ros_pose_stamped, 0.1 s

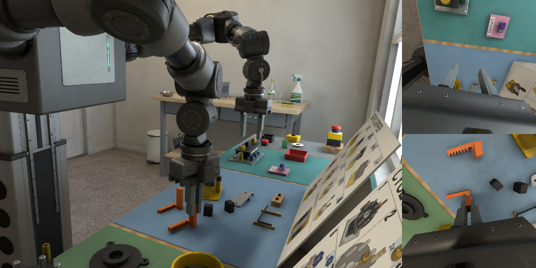R 471 -106 51, 0 0 -100, 48 88 0, 9. L 540 271 149, 0 0 -100, 96 -27 0, 46. Base. Camera 654 -676 361, -28 93 -23, 95 30 4
right_pose: {position: {x: 0.4715, y: -0.1059, z: 0.0508}, orientation: {x: -0.250, y: -0.968, z: 0.000, w: 0.001}}
right_gripper: {position: 0.0090}
left_pose: {position: {x: 0.5400, y: 0.2711, z: 0.1495}, orientation: {x: -0.798, y: -0.602, z: -0.001, w: 0.002}}
left_gripper: {position: 0.0459}
base: {forward: 0.0000, left: 0.0000, turn_left: 0.000}

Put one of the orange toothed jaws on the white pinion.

right_pose: {position: {x: 0.4711, y: -0.1068, z: 0.0784}, orientation: {x: -0.317, y: -0.949, z: 0.000, w: 0.001}}
right_gripper: {position: 0.0001}
left_pose: {position: {x: 0.5398, y: 0.2710, z: 0.1497}, orientation: {x: -0.798, y: -0.602, z: -0.001, w: 0.002}}
base: {forward: 0.0001, left: 0.0000, turn_left: 0.000}
